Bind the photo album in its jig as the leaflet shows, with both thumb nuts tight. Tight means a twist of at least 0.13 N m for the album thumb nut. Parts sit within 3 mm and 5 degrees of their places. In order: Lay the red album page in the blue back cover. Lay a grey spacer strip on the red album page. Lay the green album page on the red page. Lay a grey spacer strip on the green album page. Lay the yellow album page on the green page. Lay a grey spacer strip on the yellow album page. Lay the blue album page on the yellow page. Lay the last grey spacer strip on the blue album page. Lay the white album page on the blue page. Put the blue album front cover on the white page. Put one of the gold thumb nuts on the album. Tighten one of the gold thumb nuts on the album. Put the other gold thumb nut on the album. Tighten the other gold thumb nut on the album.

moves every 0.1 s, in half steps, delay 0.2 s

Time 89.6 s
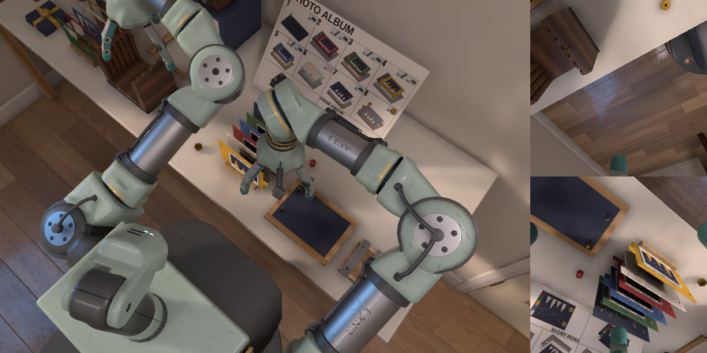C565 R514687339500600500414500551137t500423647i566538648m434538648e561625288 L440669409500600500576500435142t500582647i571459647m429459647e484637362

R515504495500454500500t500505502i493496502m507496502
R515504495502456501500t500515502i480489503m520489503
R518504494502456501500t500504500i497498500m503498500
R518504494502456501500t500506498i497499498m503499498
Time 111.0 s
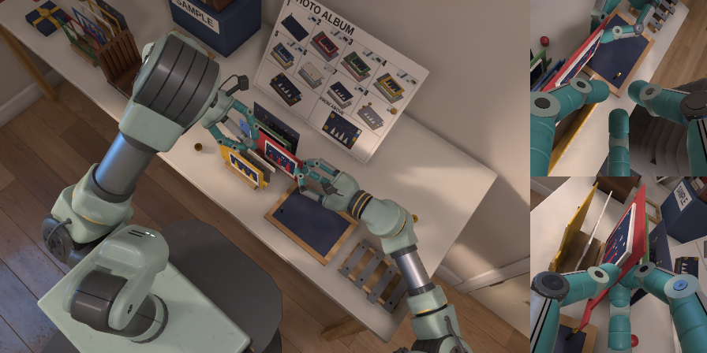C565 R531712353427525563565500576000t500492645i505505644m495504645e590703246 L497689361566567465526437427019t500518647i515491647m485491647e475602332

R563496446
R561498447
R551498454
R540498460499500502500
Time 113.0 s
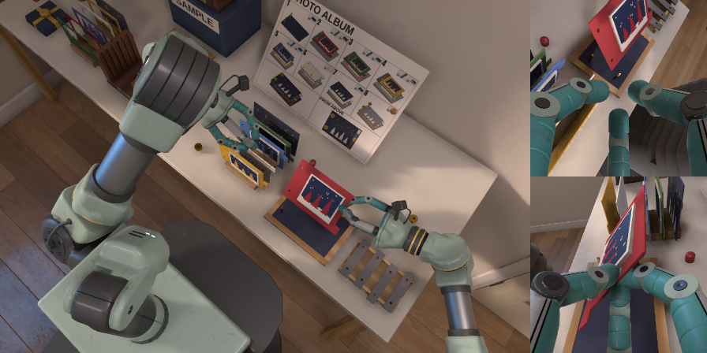C565 R553713330419525553554567551000t500492645i505505644m495504645e592698229 L498689361566567465526437427019t500518647i515491647m485491647e475602332

R500510494466504525500
R499512493466504525500
R499516493466504525500
R497518492466504525500
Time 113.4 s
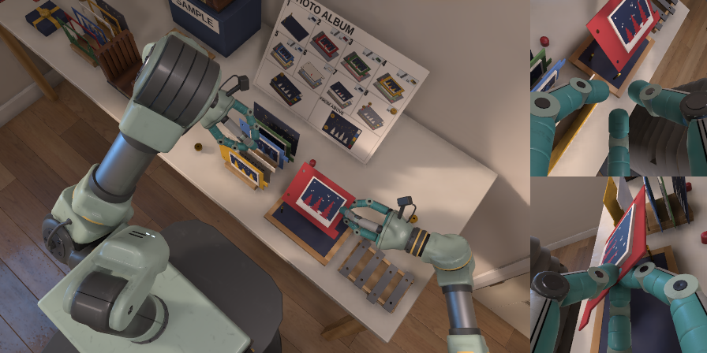C565 R553715329417523550544583535000t500492645i505505644m495504645e592698230 L498689361566567465526437427019t500518647i515491647m485491647e475602332

R496520494466504525500
R496522494466502525500
R496524494468504526500
R493526495468504526500
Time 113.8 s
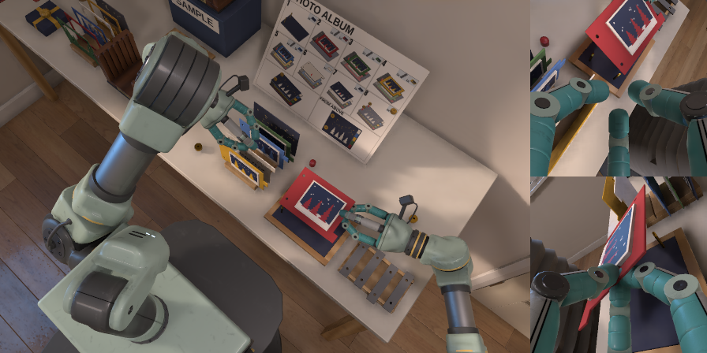C565 R553718328415520548532593517000t500492645i505505644m495504645e592699231 L498689360566567465526437427019t500518647i515491647m485491647e475602332

R493528495466504525500
R493528495469502524500
R494520498476502516500
hold
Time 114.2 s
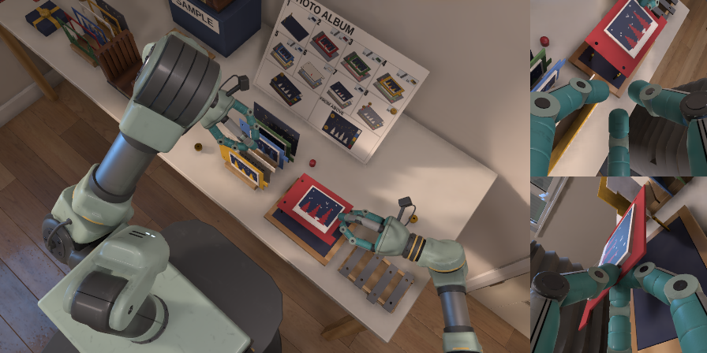C565 R553723327413517546518598499000t500492645i505505644m495504645e591701232 L498689361566567465526437427019t500518647i515491647m485491647e475602332

hold
hold
R496496498500500500500
hold
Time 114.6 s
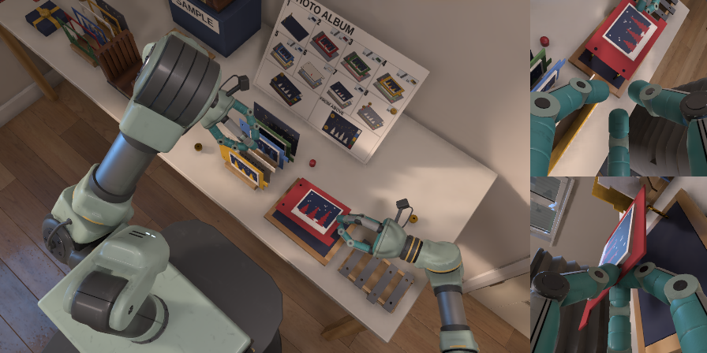C565 R552725327412516546513599491000t500492645i505505644m495504645e591702232 L498689360566567465526437427019t500518647i515491647m485491647e475602332

hold
hold
R496496500
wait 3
R497502501502500501500
R497506501
R497512501
R497512501502500501500
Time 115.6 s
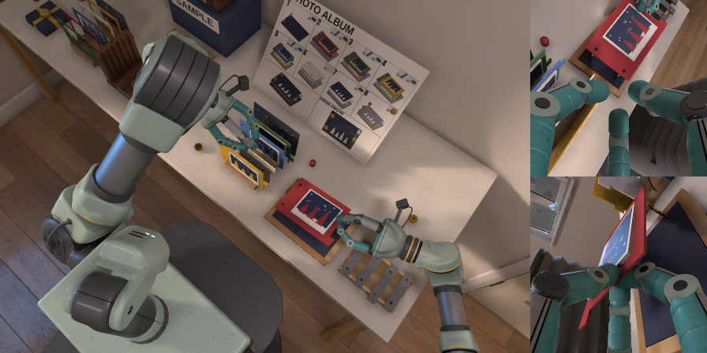C565 R552725327412515546512599491000t500492645i505505644m495504645e591702232 L498689361566567465526437427019t500518647i515491647m485491647e475602332

R498512499502500501500
R498512499
R498512499502500501500e498504510
R497512501502500501500
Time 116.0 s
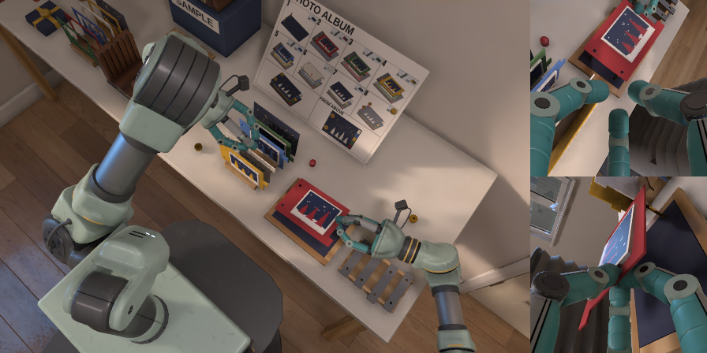C565 R552727327412514546512599492000t500492645i505505644m495504645e590704233 L498689361566567465526437427019t500518647i515491647m485491647e475602332

hold
R497502501502500501500
hold
R496498498
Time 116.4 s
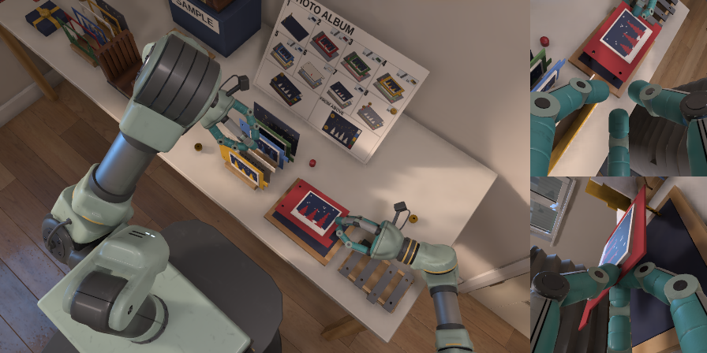C565 R552730328412513546511599493000t500492645i505505644m495504645e590704234 L498689361566567465526437427019t500518647i515491647m485491647e475602332

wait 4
R496498498
R496500498
R496502498
R498504499
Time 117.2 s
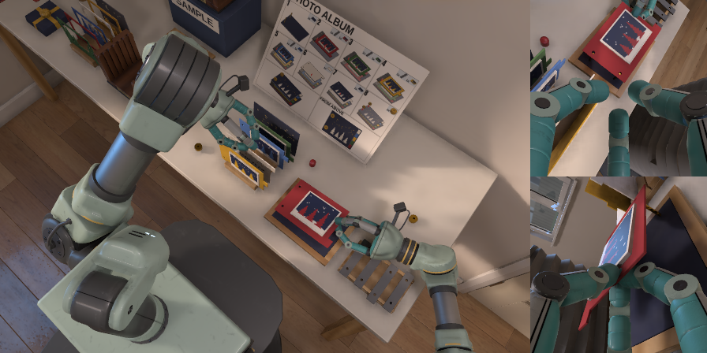C565 R552730327412513546511599494000t500492645i505505644m495504645e590705233 L498689361566567465526437427019t500518647i515491647m485491647e475602332

R498504499
R498506499
R496506498
R496508500
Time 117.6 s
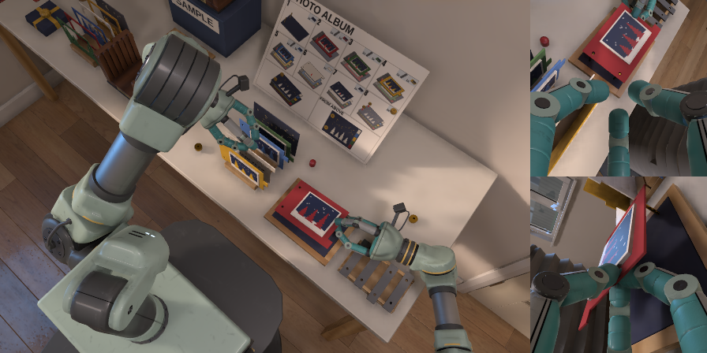C565 R552731327412513546511599494000t500492645i505505644m495504645e590705234 L498689361566567465526437427019t500518647i515491647m485491647e475602332

R497506501
R497506501
R498504499
hold
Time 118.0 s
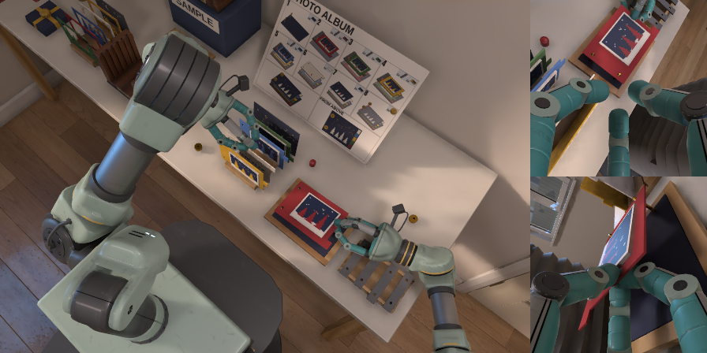C565 R552732327412513546511599494000t500492645i505505644m495504645e589706234 L498689361566567465526437427019t500518647i515491647m485491647e475602332

hold
hold
R497498501499500497500
hold
R497500503498498495500
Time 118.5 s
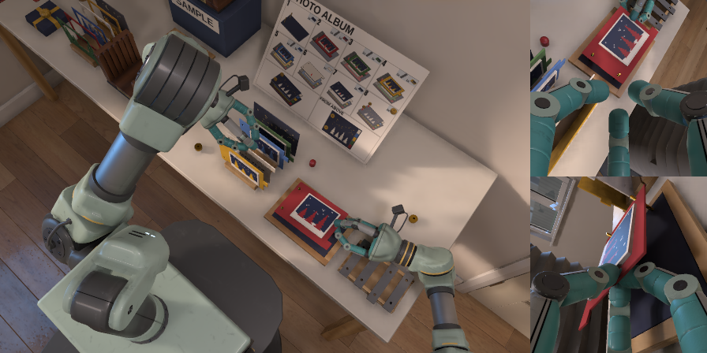C565 R552733327412513546511599494000t500492645i505505644m495504645e589706234 L498689361566567465526437427019t500518647i515491647m485491647e475602332

R495502502496498494500
R495502502496498494500
R496502500494500493500
R496502500494500493500
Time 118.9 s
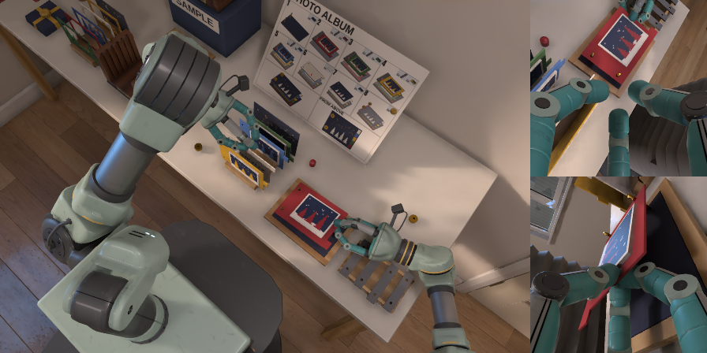C565 R552734328412516545514599492000t500492645i505505644m495504645e590705235 L498689361566567465526437427019t500518647i515491647m485491647e475602332

R497502501494500493500
R497500501494500493500
hold
hold
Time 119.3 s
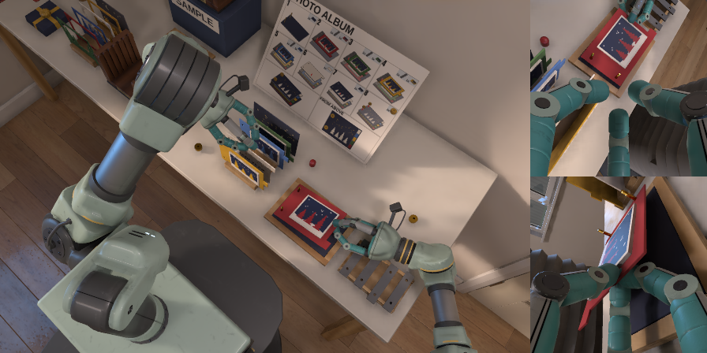C565 R552735328413520544517598489000t500492645i505505644m495504645e590704235 L498689360566567465526437427019t500518647i515491647m485491647e475602332

hold
hold
Rt500515491i482489486m518489486
Rt500499500i499500500m501500500
Rt500498500i501501500m499501500
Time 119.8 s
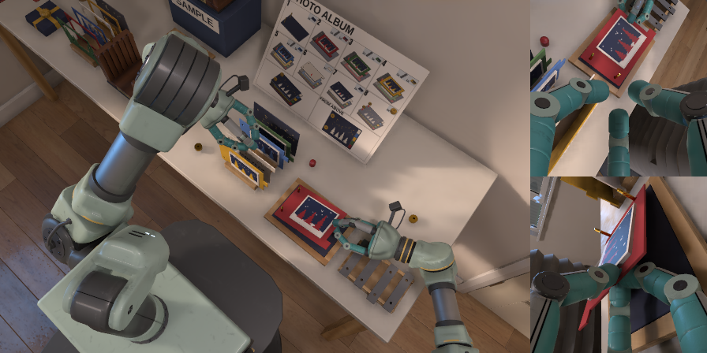C565 R552735328413522544519597488000t500492645i505505644m495504645e590703235 L498689361566567465526437427019t500518647i515491647m485491647e475602332

Rt500498500i502501500m498501500
Rt500498499i503501499m497501499
Rt500494500i506503500m494503500
Rt500492500i507503501m493503500
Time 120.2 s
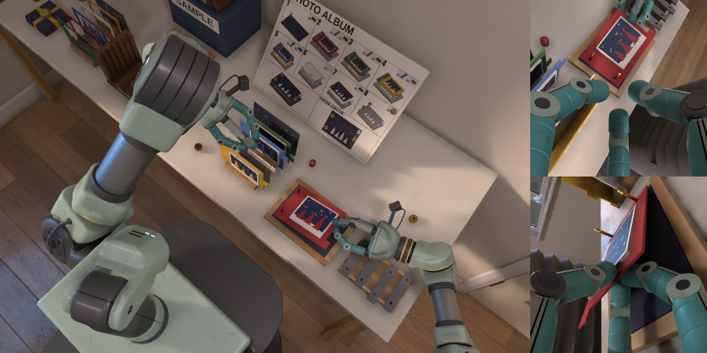C565 R552735328413522544519597488004t500489646i507506645m492506646e590703235 L498689361566567465526437427019t500518647i515491647m485491647e475602332

Rt500495501i506502502m494503501
Ri505501502m496501501
Rt500500501i503500501
R498500499499500497500
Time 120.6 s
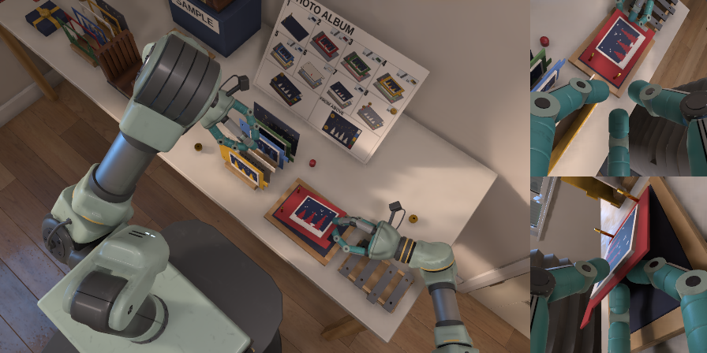C565 R552735328413522544519597488018t500482646i513509646m486509646e590703235 L498689360566567465526437427019t500518647i515491647m485491647e475602332

R499504497494500493500
R502508494489500489500
R505508493487500484500
R508506490485500483500
